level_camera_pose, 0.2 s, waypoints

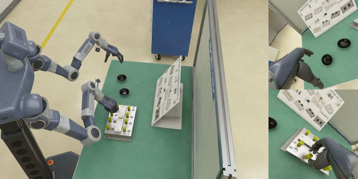R -172 1313 1075, 0 100 0, 99 0 -15, 23, tips 15 28 124, 24 66 125, 7 65 125, -10 40 66, -22 39 60. L -172 1243 1477, 0 100 0, -100 0 3, 96, tips 15 12 123, 23 -106 124, 6 -106 125, -10 -40 66, -21 -39 60. Base. Camera 1394, -1 72 69, 100 2 0
R457828519500600500599500485023t500500500i500500500m500500500r500500500l500500500 L457811619500600500400500503096t500500500i500500500m500500500r500500500l500500500 B500500500

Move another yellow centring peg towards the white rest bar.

R457831518500600500599500485016t500504500i500497500m500495500r500500499 Li499500500l500500501
